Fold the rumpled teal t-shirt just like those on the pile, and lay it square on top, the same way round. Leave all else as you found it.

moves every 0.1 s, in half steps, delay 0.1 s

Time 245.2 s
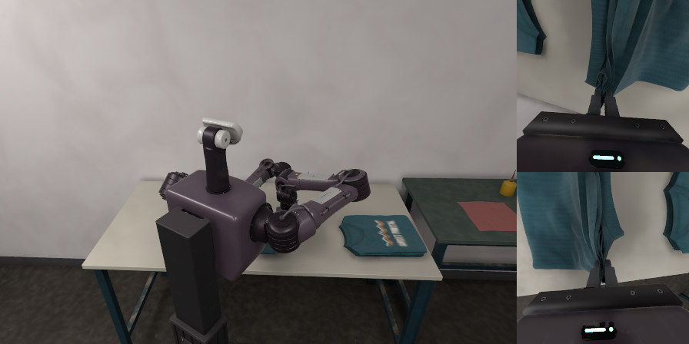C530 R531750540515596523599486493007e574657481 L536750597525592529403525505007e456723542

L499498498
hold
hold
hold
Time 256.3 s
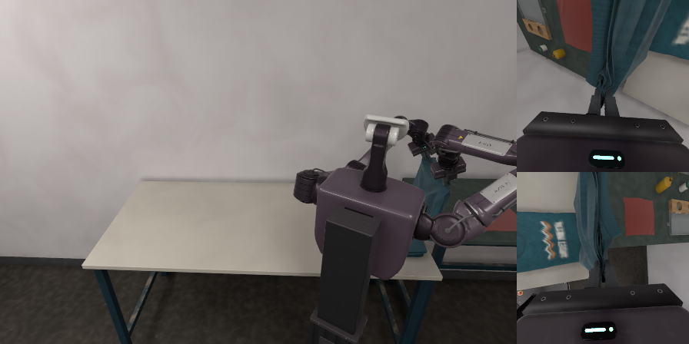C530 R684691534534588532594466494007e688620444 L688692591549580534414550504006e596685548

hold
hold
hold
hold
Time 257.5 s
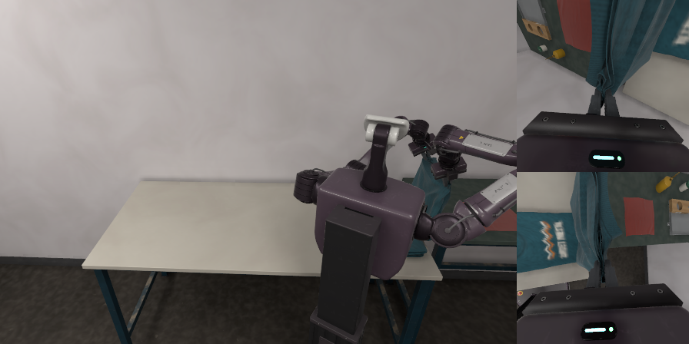C530 R685692534534588532594466494007e688620444 L689692591549581534414550505006e596685548

hold
hold
hold
hold
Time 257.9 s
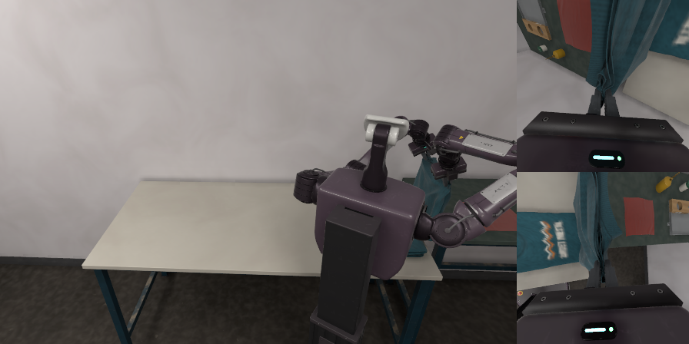C530 R685692534534588532594466494007e688620444 L689692591549581534414550505006e596685548

R502506499 L495506499
R509516500 L495514499
R515528498 L496526500
R518536499 L496534500
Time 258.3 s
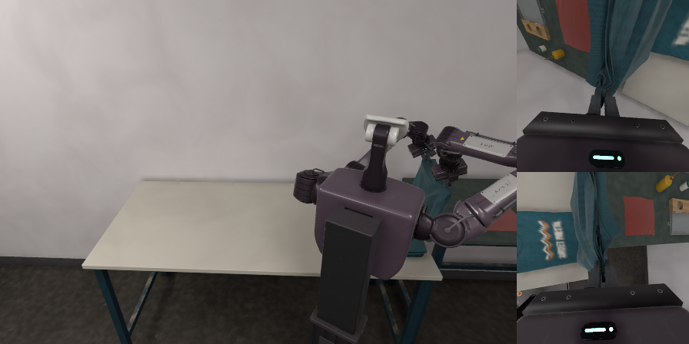C530 R686694534534588532594466494007e689621444 L689695591549581534414550505006e595686548

R514542501 L496540498
R509544500 L494542497
R502542499 L488544500
R493542500e504510519 L484542500
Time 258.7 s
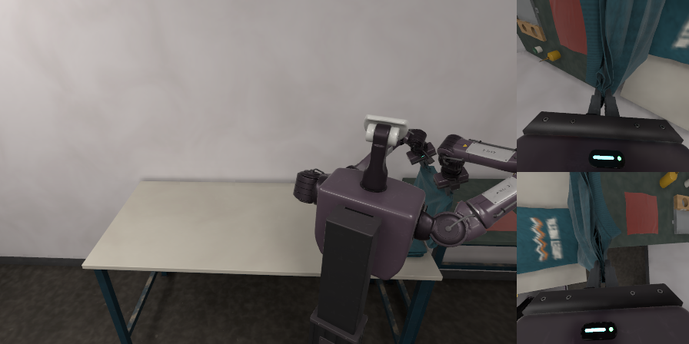C530 R690704534534589532594466494007e692625445 L689704591548581534414550504006e592692549

R479540500e500504523 L477538500
R468534500 L467534498498500501500
R463528500500500500500 L461530497
R461526500 L458526499499500503500
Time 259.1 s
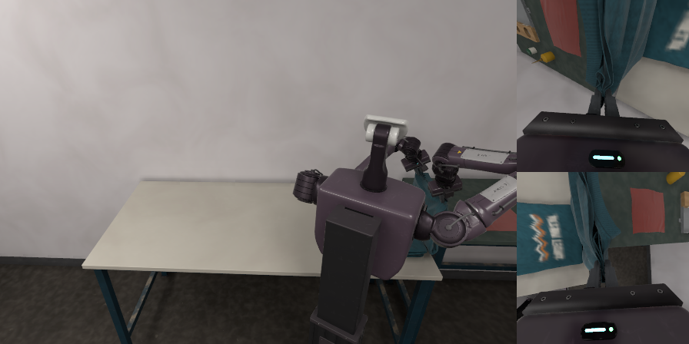C530 R685714535534589532594466494007e692627451 L683714591548581533413550504006e587702549

R458524499501500502500 L458524499e485534490
R455524498 L458524499e487540482
R455522498 L458526499499502503500e489542476
R457524497 L456526500e488538475
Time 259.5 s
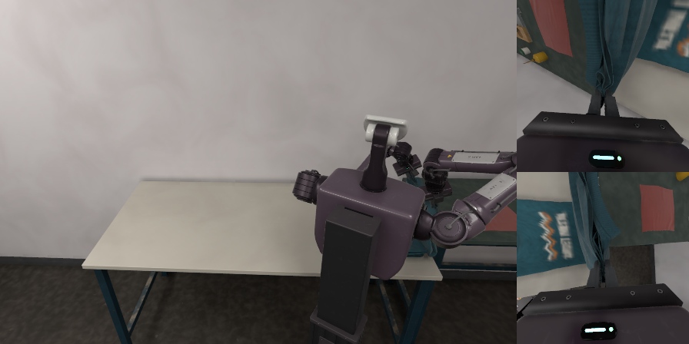C530 R676720535533589532594467493007e691627458 L674720592547582533413548505006e585711544

R460526498501500502500 L456526500e486538476
R460528498 L458528499e484536477
R461528500 L462528499499500503500e485532478
R461528500 L462528499e482526480
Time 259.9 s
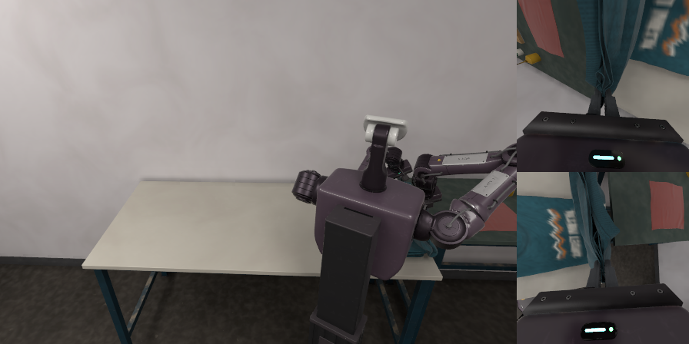C530 R667726535532589532595468493007e688628465 L666726592546583532412547505006e582720537

R462528499498500501500 L462528499499500503500e480528481
R462530499499500503500 L461528500e480528481
R462530499 L461528500e477524483
R461530500 L461528500499500503500e477524483
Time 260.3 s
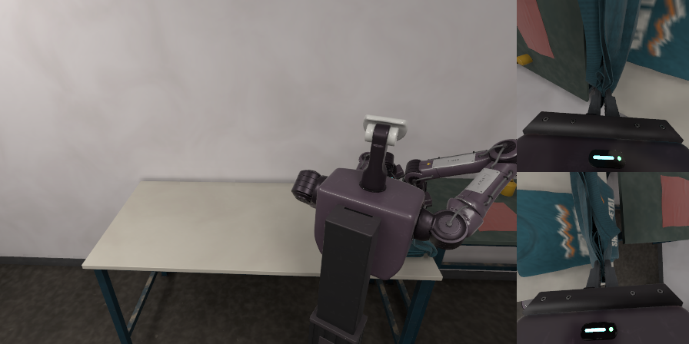C530 R660733535531590532595469493007e685630474 L658733592545584532411546505006e578726532

R461528500 L461528500e477522483
R461528497 L462530499e474522487
R461530497501500502500 L462530499499500503500e474522487
R461530497 L462528499
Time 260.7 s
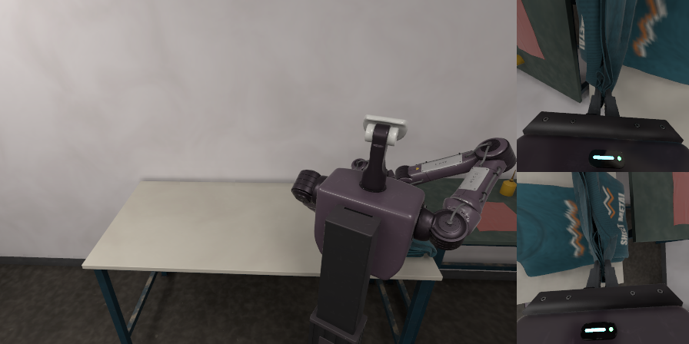C530 R651740535531590532595470493007e680633483 L649740592543585531410544504006e573732527

R463530496 L465526499
R462530499 L463528500499502503500
R462528499499500503500 L462530499
R464528498 L462530499
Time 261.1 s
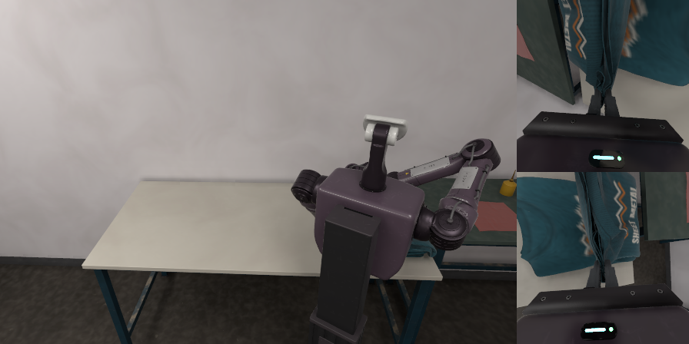C530 R643747535530590532595471493007e675638491 L642747593542585530410543505006e569735523

R467530498 L462530499e470518487
R464530498 L464530498499500503500e473516485
R464530498501500502500e491552528 L464528498
R463528500e509576525 L464528498499500503500
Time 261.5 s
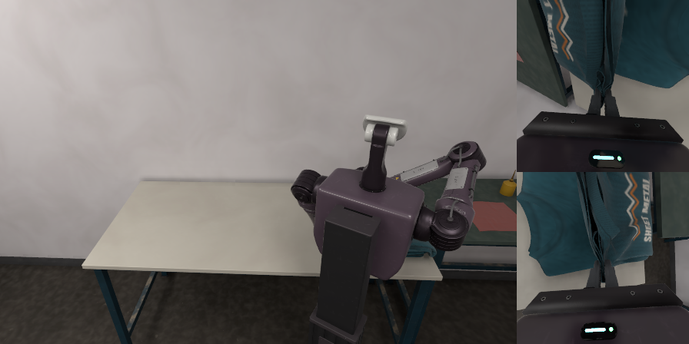C530 R636753535529590532596471493007e670642497 L635753593541586530409542505006e564738520

R463530500e506578522 L465530499
R464528502e498574520 L465530499499500503500
R463528500e497578515 L462530499
R464528498501500502500e495574512 L461528497
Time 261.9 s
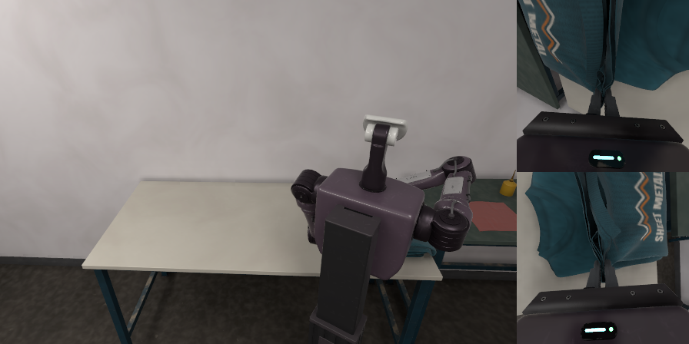C530 R628760536529590532596472493007e670663503 L626761593540587529409540505006e555741518

R464530498e489566509 L461528497499500503500
R463530500e484556512 L462528499
R463530500501498502500e475544509 L463528500499502503500
R465528499e475532509 L463528500
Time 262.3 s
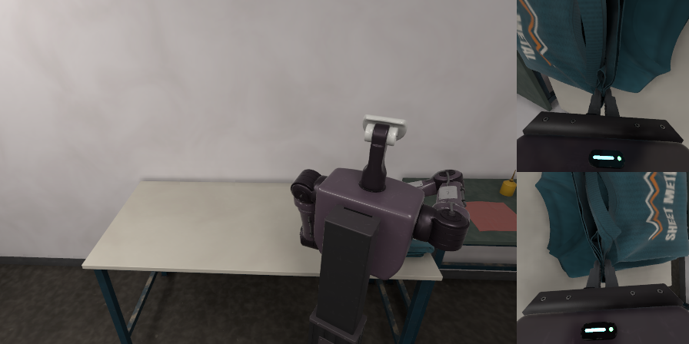C530 R621767536528591532596473493007e667673505 L619767593539588529408539505006e550743517

R471524498e481530506 L472524500
R478516499 L479516500
R487508498 L490506499
L496500498
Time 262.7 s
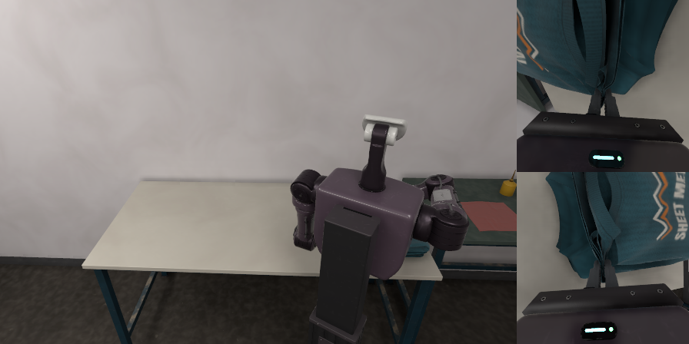C530 R615771536527591532596473494007e662680507 L613772593539588528408539505007e543743516

R501500497499500503500 L498500497499500503500
hold
L501498497
hold
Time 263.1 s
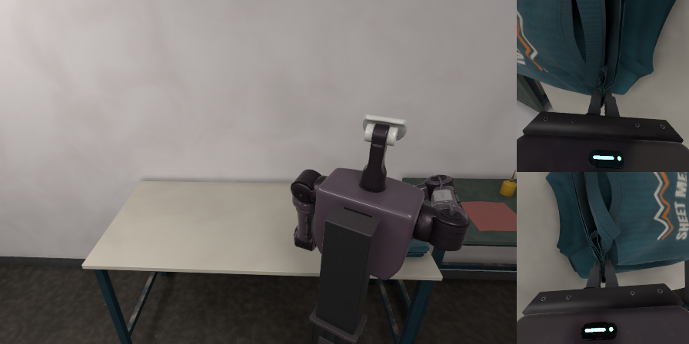C530 R615771536527591532596474494007e662680506 L613772593538588528408538505007e543743516

hold
R497500495 L499500498500500500500
R494502494 L499500498501500497500
R494508494498500501500 L498502497500498496500
R493510492498498504500e500494500 L497504495500498496500
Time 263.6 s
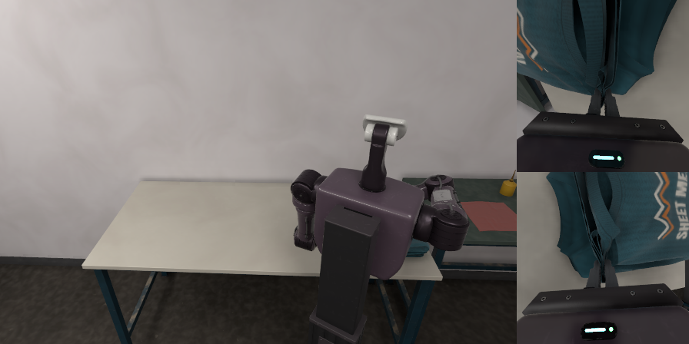C530 R614772536527591532596474494007e662680507 L613772593539588528408540505007e542744516

R493510492498498504500e501488502 L497506495500500496500
R494510494498498504500e501486502 L497506495500500496500
R494510494498498504500e497486502 L497504495500500496500
R494508494e501490502 L497504495
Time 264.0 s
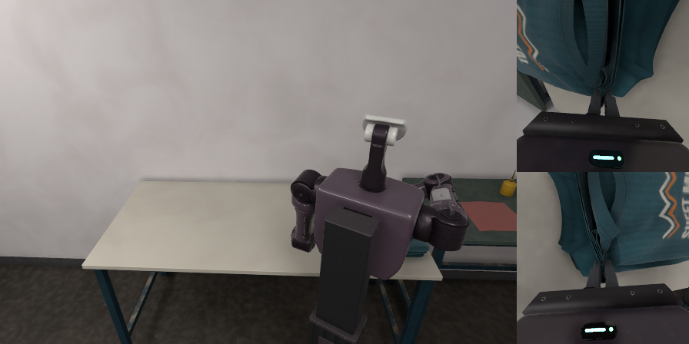C530 R614774535525592531597475495007e660677508 L613773593543586528410543504007e539744514

R494506494498500504500e504496500
hold
hold
hold
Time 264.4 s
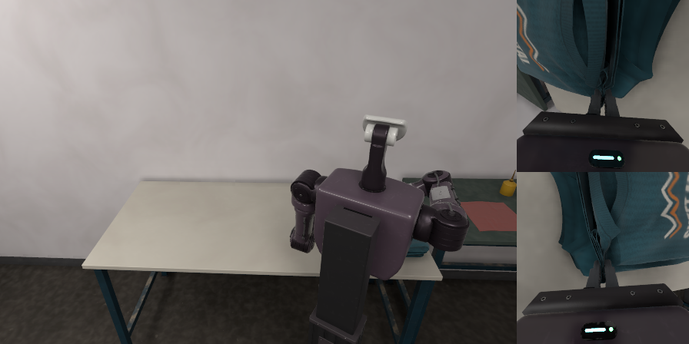C530 R613774535525592530597475496007e660676508 L612773593544585528410544504007e539744514

R499498498500500500500 L499498498500500500500
hold
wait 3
R501498497500500500500 L501498497500500500500
hold
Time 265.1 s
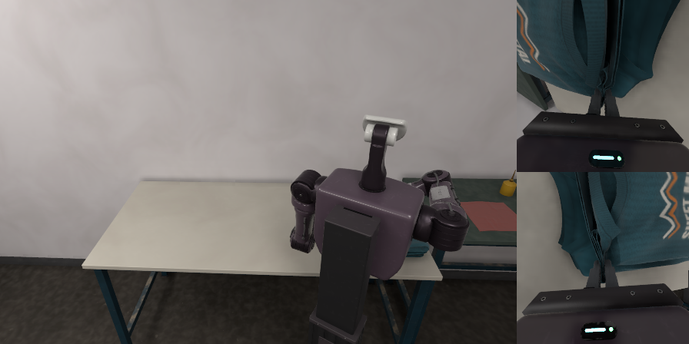C530 R614773535526592530597474496007e659675508 L612773593544585528411545504006e539744514

R499500498
hold
R501498497500500500500 L501498497
hold
hold
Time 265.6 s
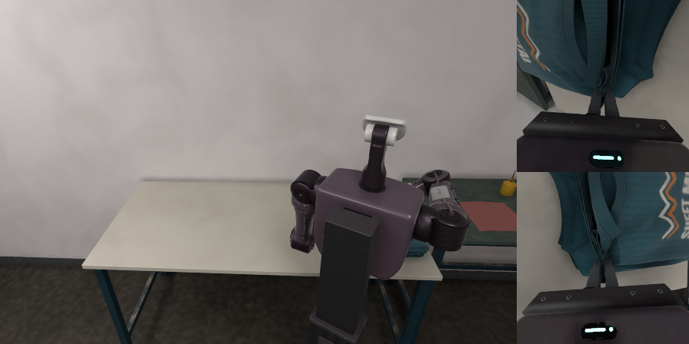C530 R614773535526592530596474496007e659675508 L613773593545585528411545504006e539744514

hold
R499500498500500500521 L499498498500500500522
hold
hold
hold
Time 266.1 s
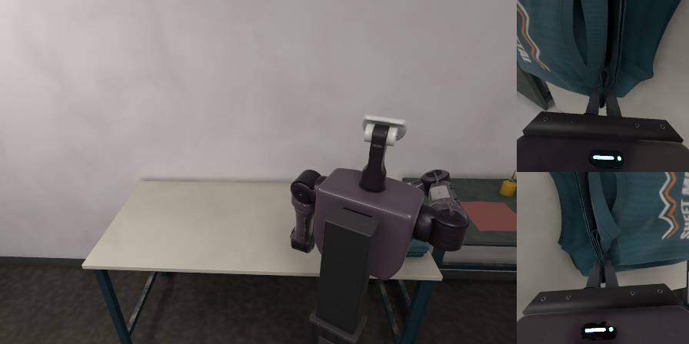C530 R614773535526592530596474496007e659675508 L612773593545585528411545504018e540744514

L501498497
hold
hold
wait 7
R501500495500500504500 L501500497501500502500
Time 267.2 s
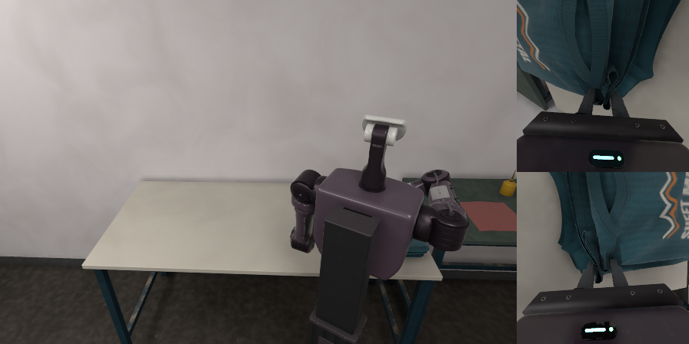C530 R614773535526592530596474496028e659675508 L612773593545585528411545504028e540744514

R501500495500500507500 L502500496
hold
R501498497500500500500
hold
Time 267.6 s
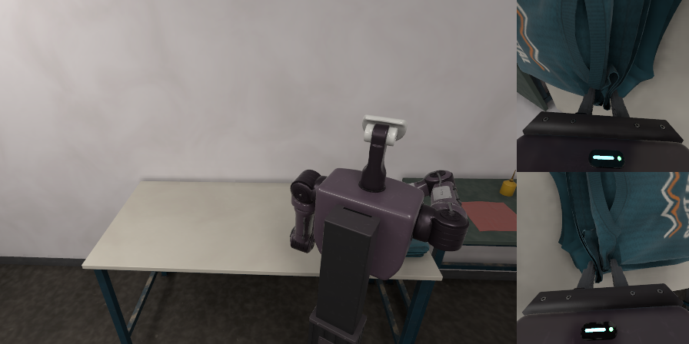C530 R614773535523593530597477496028e662675507 L613773592544585528411544504028e539744514

hold
hold
R501500497
R495506496 L496502498
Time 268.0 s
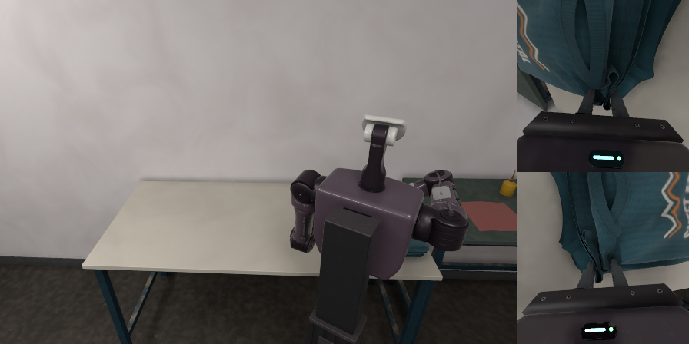C530 R614773535524592530597476496028e661675507 L613773593544585528411545504028e539744514

R485512495498498501500 L491506496
R481512495497498502500 L485506497
R478508499498498504500 L483504498
R477504500498496504500 L480506498498500501500
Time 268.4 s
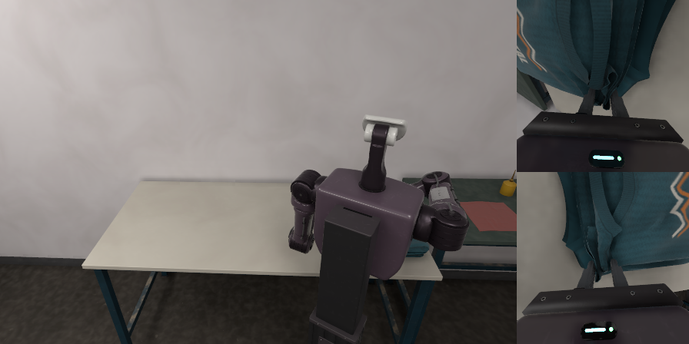C530 R610775535522593528597478498028e659677508 L610774592544585528411545505028e537744513

R477504500498496504500 L478504499
R478504499496496505500 L477504500500500500500
R478504499 L477504500
R477504497497496502497 L477504500
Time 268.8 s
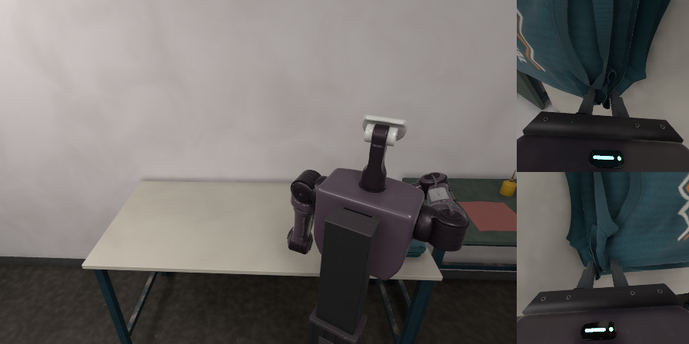C530 R606776535519594527598480501028e658678508 L606775593545585528411545504028e536744513

R477504497497496502496 L478506499
R477506497497498502509 L478506499498500501500e500502496
R476506498497498502500 L476506498
R477506500497496502500 L476506498
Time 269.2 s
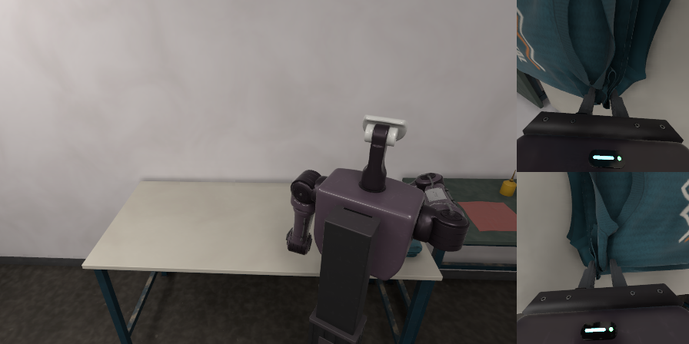C530 R601776535519595525598480503027e653679510 L601775593545585528411546504027e535745511

R477506500 L476506498
R477506500498498504500 L477506497
R476504498498498504500 L477508497
R478504499497496502500 L480508498
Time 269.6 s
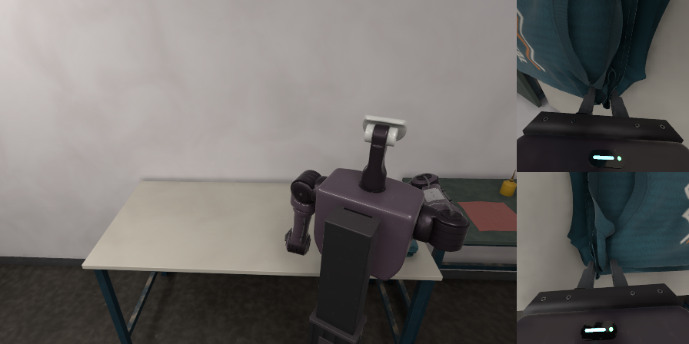C530 R597776535518596524598480505028e650680510 L597775593545585528411546505027e534745511

R484504500 L482508497
R490504499
hold
hold
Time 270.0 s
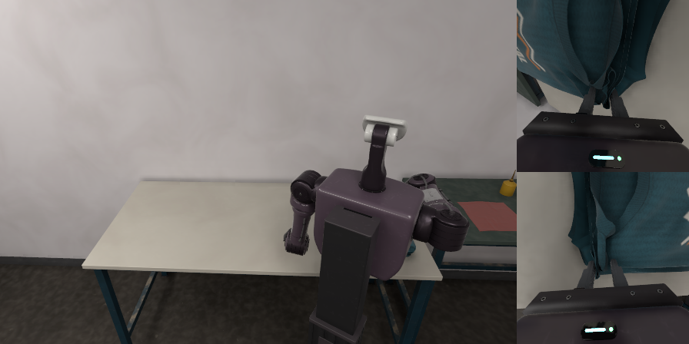C530 R595776535518596523598480507028e648680511 L595775593545585528411546504027e533744511

hold
R499504498
L498508497
R502504499 L501508497
R506504499 L503508498
R509504500 L508508498
R512504500 L512508498
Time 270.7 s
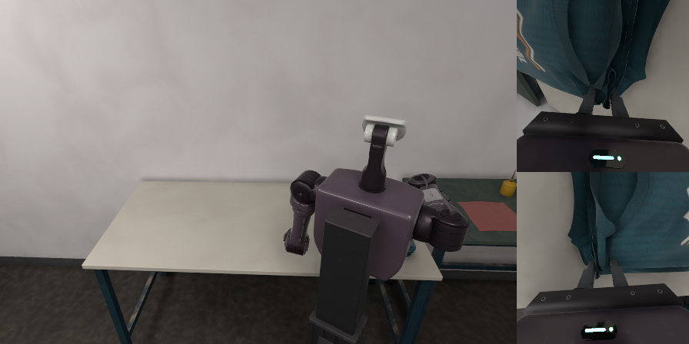C530 R595776535517596523598481507028e650680511 L595775593545585528411545504028e533744511

R516504500 L517508497
R520504498 L521508497
R522506499 L522508494
R524506498e514494497 L524508493
